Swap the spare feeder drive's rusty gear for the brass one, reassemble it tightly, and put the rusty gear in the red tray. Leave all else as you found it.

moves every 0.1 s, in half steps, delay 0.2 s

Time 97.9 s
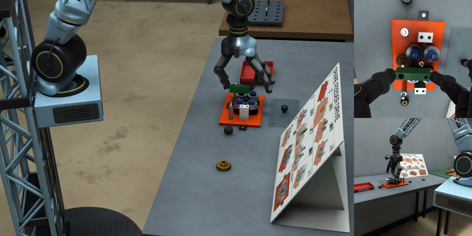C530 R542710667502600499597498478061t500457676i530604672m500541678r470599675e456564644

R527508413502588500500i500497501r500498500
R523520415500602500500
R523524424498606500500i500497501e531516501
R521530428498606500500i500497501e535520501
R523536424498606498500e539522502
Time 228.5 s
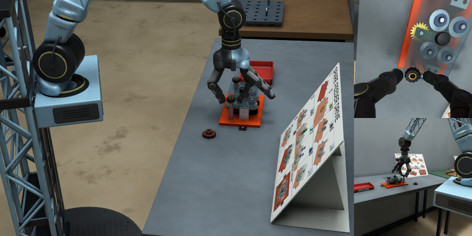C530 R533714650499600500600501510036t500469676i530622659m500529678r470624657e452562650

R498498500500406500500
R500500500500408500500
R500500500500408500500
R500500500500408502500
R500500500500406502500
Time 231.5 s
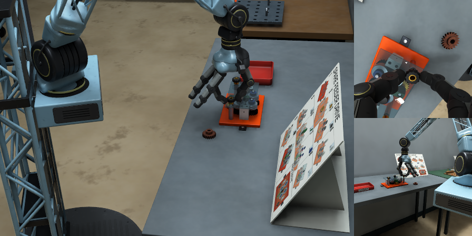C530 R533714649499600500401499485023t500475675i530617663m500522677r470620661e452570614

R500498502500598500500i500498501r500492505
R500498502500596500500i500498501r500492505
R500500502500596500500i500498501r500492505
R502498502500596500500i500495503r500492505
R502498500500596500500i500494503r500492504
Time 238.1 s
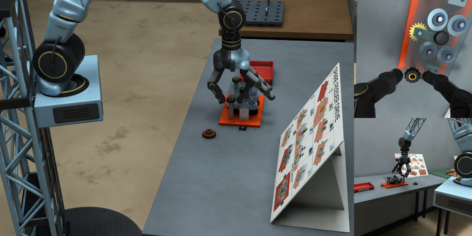C530 R533714650499600500600501506035t500469676i530623658m500528678r470625657e453562650

R500500500500406500500
R500500500500406502500
R498498500500406502500
R498500498500406500500
R500500498500406500500
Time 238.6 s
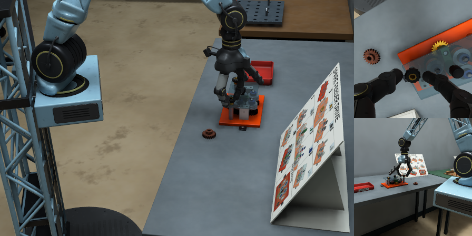C530 R533715650499600500558501581035t500469676i530623658m500528678r470625657e453563643

R500500500500406500500e500506460
R500500500500404500500
R498500498500404500500
R500500500500406500500
R500500500500406500500
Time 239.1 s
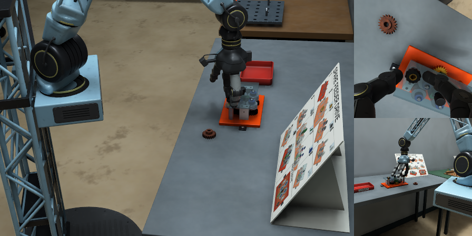C530 R533714650499600499473500596035t500469676i530623658m500528678r470625657e452564633

R500500498500406502500
R498500500500404502500
R500502500502404500500
R500502500502418500500
R500500500500454500500
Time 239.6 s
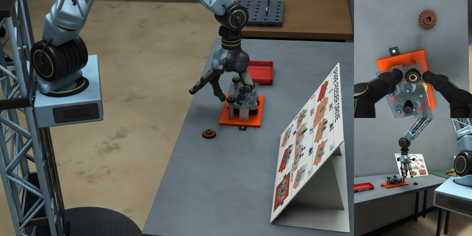C530 R532714650499600499408499539035t500469676i530623658m500528678r470625657e452567623

hold
hold
hold
Rt500503500m500498500
Rt500505500m500496500
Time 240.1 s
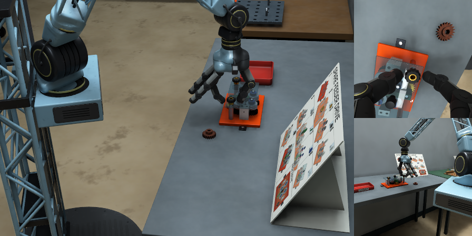C530 R532715650499600500400499502035t500469676i530623658m500528678r470625657e453568618

hold
R498500498500502500500t500505500m500496500
R498500500500504500500t500501500m500499500r500499501
R500500500500512500500t500505499i500499501m500492498r500496504
R500500500500546500500t500511497i500495504m500485495r500493506
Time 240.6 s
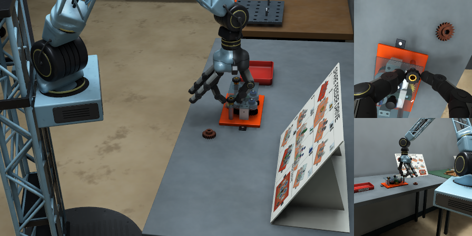C530 R532715650499600500400499502028t500473676i530623658m500525678r470625657e452568618

R500500500500580500500t500514495i500492507m500480493r500493506
R500498502500596500500i500492507r500492506
R500498500500598500500t500515495i500492506m500480492r500492506
R500498500500596500500i500493505r500492506
R500498500500596500500t500514495i500495503r500492505
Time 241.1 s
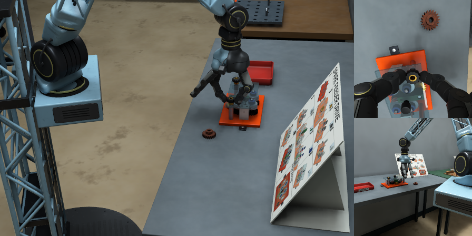C530 R532715650499600500410499543022t500475676i530618663m500521677r470618663e452566625

R502498500500596500500r500492505
R502498500498596500500r500493504
R502498500498594500500m500480493r500493504
R502498500500594498500
R502498500500594498500t500513496i500505497r500495502
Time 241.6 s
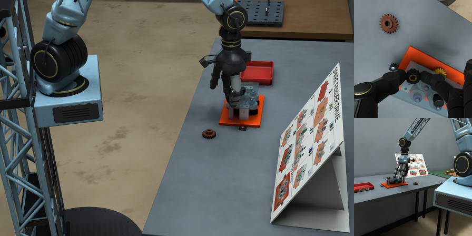C530 R532715650499600500487500599022t500476675i530603673m500522677r470605672e453564635

R502498500500592500500
R502500500500592500500t500512496m500481493r500497501
R502500498498594500500t500512496m500483494r500496502
R502498498498594500500t500511496m500484494
R502500498500592500500t500510497m500485495
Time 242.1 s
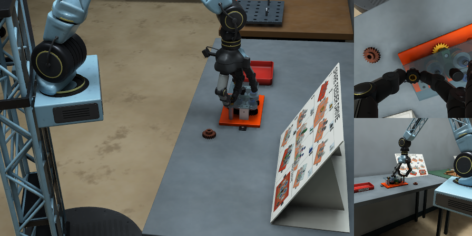C530 R533715650499600500567500574022t500476676i530606671m500521677r470598675e453562644

R501500496500592500500m500486495r500499500
R501498496500594500500
R501500496500594500500t500510497
R499500496500592500500t500510497
R499500496498592500500t500509497m500487496
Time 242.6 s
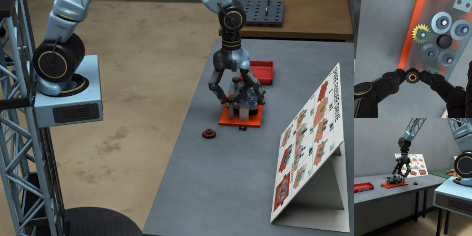C530 R533715650499600500600501496023t500475676i530607671m500521677r470594676e453562651

R499500496498594500500m500488496e499500520
R499500496500594500500
R499500496500594500500
R497500496500592500500t500509497m500489496
R498500498500592500500
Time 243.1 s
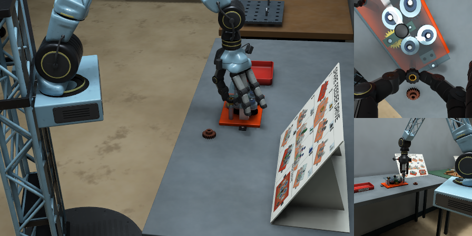C530 R533715650499600500567500426023t500475676i530607671m500521678r470594676e453562657

R498500498500594500500
R498500498498594500500
R498500498498592500500
R498500498500592500500
R498500498500594500500
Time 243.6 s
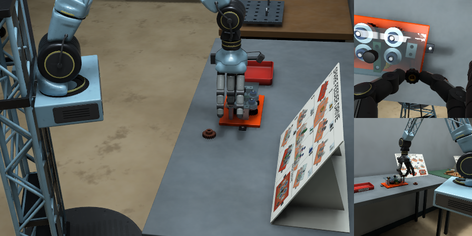C530 R533715650500600500478500402023t500474676i530607671m500521677r470594676e454562665

R498500500500594500500
R498500500500594500500
R498500500500592500500
R498500500498594500500t500510497m500488496
R498500500498596502500
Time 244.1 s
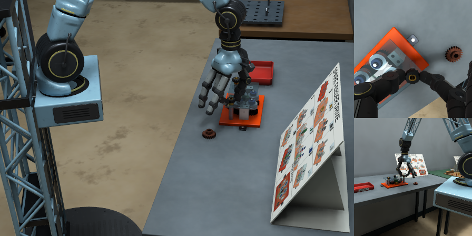C530 R533715650500600500411500454023t500475676i530607671m500521677r470594676e454564673

R500500500500572500500
R500500500500532500500
hold
R500500500500500500500
Rt500509497m500489496
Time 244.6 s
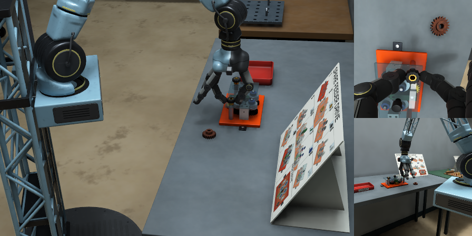C530 R532715650499600500402499520023t500475676i530607671m500521678r470594676e455565681

Rt500504499m500495499
Rt500499500m500500501
R500500500500496500500m500501500
R500500500500490500500t500499500
R500500500500474500500t500499500m500501499
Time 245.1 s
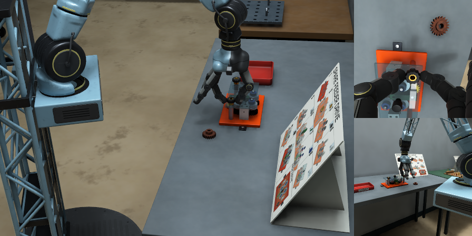C530 R532715650499600500402499520024t500474676i530607671m500522678r470594676e455565681

R500500498500452500500t500498500m500501500
R500500498500430500500t500495500i500502499m500505500r500504498
R500500500500414500500i500508494r500515492
R500500500500408500500t500498499i500511492r500517491
R500500500500406500500i500513490r500516490
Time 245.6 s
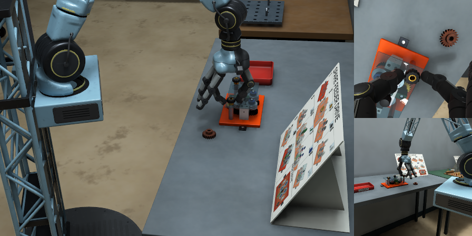C530 R532715649499600500403499478032t500470676i530608670m500526678r470596675e455564677

R500498500500406500500i500509492r500514490
R500498500500406500500i500506494r500512491
R500500500500408502500i500505496
R500500500500408502500i500503497r500505496
R502500500502406500500i500503497
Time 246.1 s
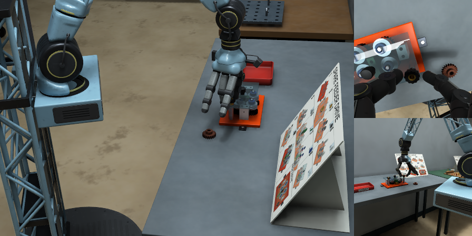C530 R532715650499600499455499411035t500470675i530619662m500528678r470621660e454563669

R500498498502406500500i500505496r500502498
R500500498500408500500
R500500500500408500500
R500500502500406500500i500504496
R502498500500406500500i500503497
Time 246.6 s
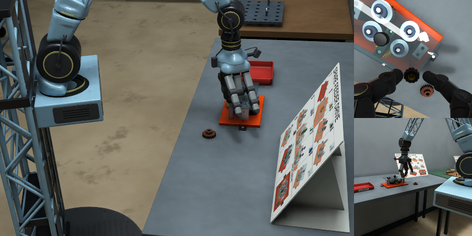C530 R533715649499600499540500408035t500469675i530622660m500528678r470624657e454562661

R500500500500408500500i500503497
R500500500500408502500i500504496
R500500500500408502500
R500500500502406500500
R500500500502406500500
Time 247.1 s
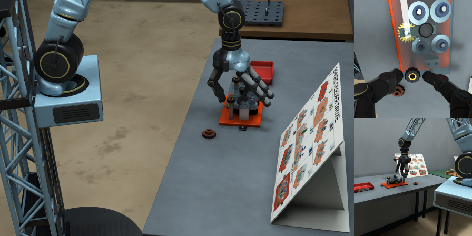C530 R533715650499600499593500463035t500469675i530622660m500528678r470624657e453562655

R500500500500408500500
R500500502500408500500
R500500502500406500500
R500500500500406500500
R500500500500408500500
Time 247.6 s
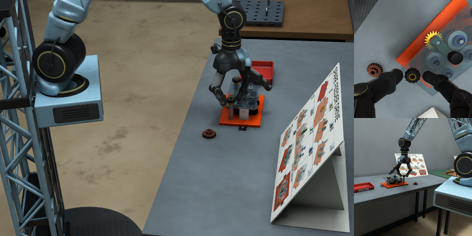C530 R533715650499600500588501548035t500469675i530622660m500528678r470624657e453562647

R498498500500408502500
R498498500500406502500
R500500500500406500500
R500502500500408500500e498506462
R498502500500408500500
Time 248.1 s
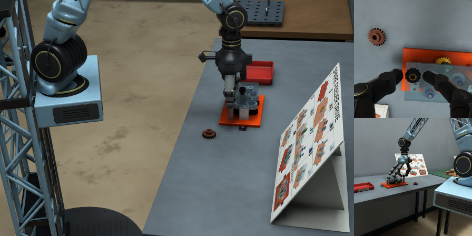C530 R533715650499600500510500599035t500469675i530622660m500528678r470624657e453563640

R500500498500408500500
R500498500500406500500
R498500500500404500500
R498502498500402502500
R500500498500402502500
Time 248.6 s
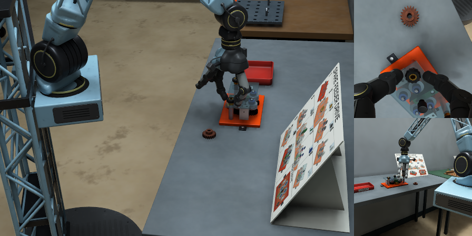C530 R533715650499600499430500571035t500469675i530622660m500528678r470624657e452565631

R502500500502404500500
R500500500502404500500
R500500500500412500500
R500500500500446500500
hold
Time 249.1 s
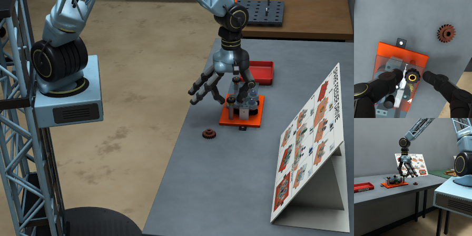C530 R532715650499600500401499489035t500469675i530622660m500528678r470624657e452568619

hold
hold
Rt500501500i500503497m500498500e500504490
Rt500504500m500495500
hold
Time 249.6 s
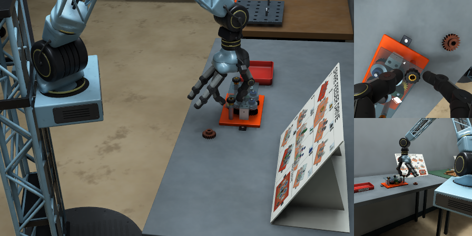C530 R532715650499600500404499474035t500469675i530622660m500528678r470624657e452570616

R500500500500502500500t500504500m500495500
R500500500500504500500t500504500
R500500500500512500500t500501500m500498499r500500501
R500500500500546500500t500506498i500501499m500490496r500496503
R500500500500582500500t500511496i500497502m500482493r500493506
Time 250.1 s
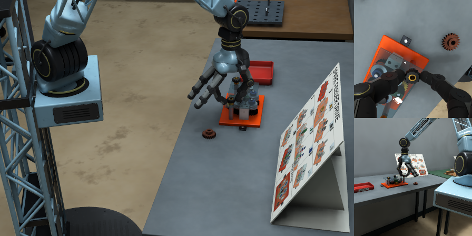C530 R532715650499600500403499476026t500473676i530621660m500523678r470625657e452570614

R500500502500596500500t500513495i500494505m500480492r500493506
R500498502500596500500t500513496i500493505m500480493r500492506
R500498502500596500500i500495503r500492506
R502498502500596500500i500496503r500492505
R502498502500596500500i500493504r500492505
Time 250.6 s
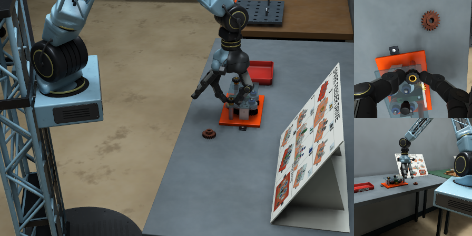C530 R532715650499600500409499542023t500475675i530613667m500521677r470617663e452567624

R502498502498594500500i500493504r500492505
R502498502498594500500i500496502m500479492r500492505
R504498501500596498500i500495502r500492505
R504498499500596498500i500495503r500491504
R504498499500594500500i500494503r500493503
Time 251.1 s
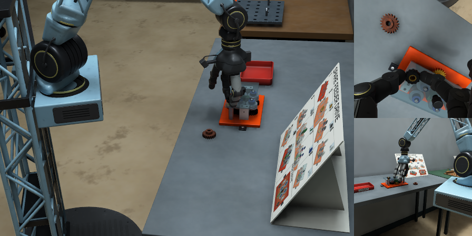C530 R532715650499600500484500599023t500475675i530604672m500521677r470603672e453564634

R504498497500594500500
R504498497498596500500
R504498497498596500500i500497501m500480492r500498501
R503498495500596500500
R503498495500596498500
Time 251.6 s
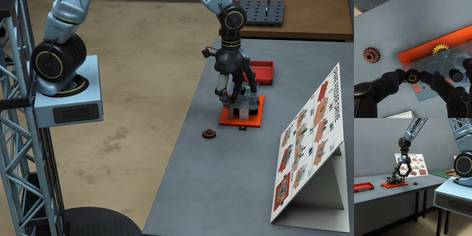C530 R532715650499600500567501574023t500475675i530597675m500521677r470596676e453563643

R501498496498596500500e501498520
R501498496498596500500
R501500494500594500500
R499498494500592500500
R499498494500592500500
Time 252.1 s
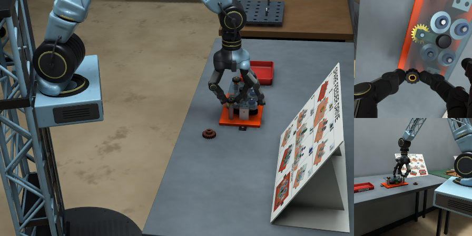C530 R533715650499600500600501494023t500475675i530595676m500521677r470595676e453562650

R499498494498592500500
R499498494498592500500
R497498496500590500500
R497498494500590500500
R497498496500592500500
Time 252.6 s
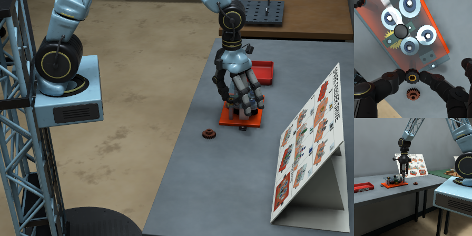C530 R533715650499600500560500420023t500474676i530595676m500521677r470595676e454562657

R495498497498594500500
R495498497498594500500
R496498499500596500500
R496498499500596500500
R496498501500596500500
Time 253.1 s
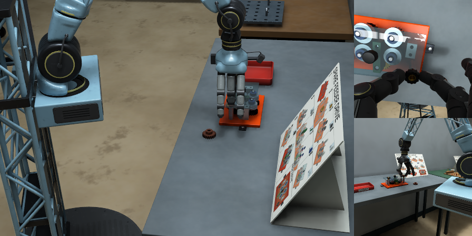C530 R533715649499600500478500402023t500474676i530595676m500521677r470595676e454562664

R496498501500594500500
R496498501500594502500
R498500500500594502500
R498498500498572500500
R498498502498534500500
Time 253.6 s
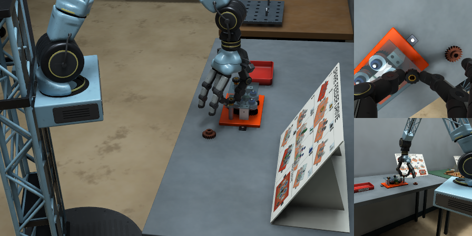C530 R533715649499600500410499456023t500474676i530595676m500520677r470595676e454564672

hold
hold
R500498502t500510497m500487496
R500498502500496500500t500503499m500496499
R500498502500492500500t500499500m500500499
R500500502500484500500m500500499
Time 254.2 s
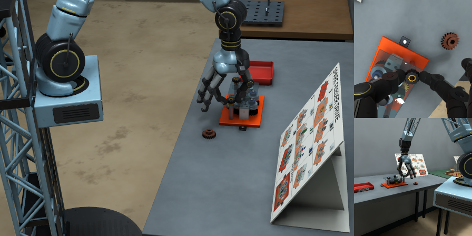C530 R532715649499600499402499478023t500475675i530595676m500521677r470595676e455564676

R500500500500464500500t500499500
R500500500500442500500t500499500m500500499
R500498498500430500500t500496500m500502500
R500500500500424500500t500496500m500504500
R500500500502422500500i500504498r500504498
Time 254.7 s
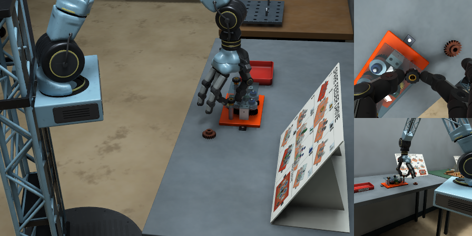C530 R533715650499600499411499454027t500473676i530595676m500523677r470595676e455564674

R500500500502428502500t500499500i500515492m500503501r500515492
R500500498500456502500i500520489r500517491
R500500500500484500500i500519488m500502501r500516490
Ri500513490m500501500r500514490
Ri500506495r500512491
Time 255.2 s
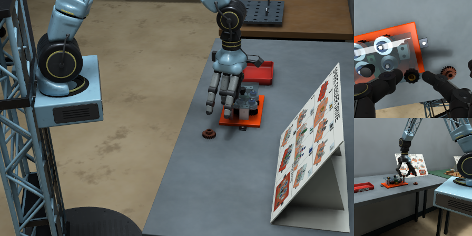C530 R533715649499600500455499411035t500469676i530609669m500527678r470607670e454563668

Rt500502500i500507494m500498500r500510493
Rt500505500i500507494m500494500
R500498502t500508500m500491500
Rt500510500m500495500
R500500500500502500500t500499500m500495500
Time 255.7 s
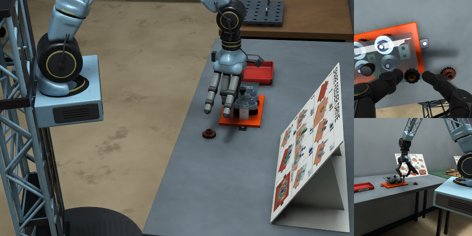C530 R533715649499600500456500410032t500471676i530622659m500526678r470625657e454563668

R500500498500504500500t500514494i500498501m500477490r500499501
R500500498500512500500t500529486i500495504m500456475r500496504
R500500500500538500500t500541477i500493506m500444460r500492507
R500498500500566500500i500492506r500491507e500502514
R500498500500580500500t500540478i500492506r500492506
